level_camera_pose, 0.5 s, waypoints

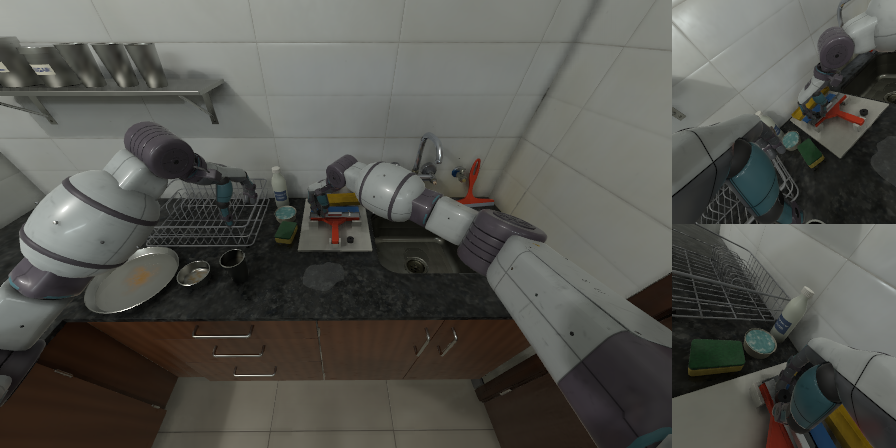R -63 570 709, 1 100 0, -61 1 79, 17, tips 22 39 153, 33 77 154, 8 77 154. L -276 400 509, 0 100 0, -26 0 -97, 87, tips 22 -5 153, 30 -111 155, 6 -112 154. Base. Head 0 42. Camera 645, 0 67 74, 100 0 0
R484643427501600500439501579017t500500500i500500500m500500500 L431600377500600500474500403087t500500500i500500500m500500500 B500500500 E500500

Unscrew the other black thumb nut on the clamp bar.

R485642427500600499414500550002t499511497i499494498m500494498 Lt501501500m500501500
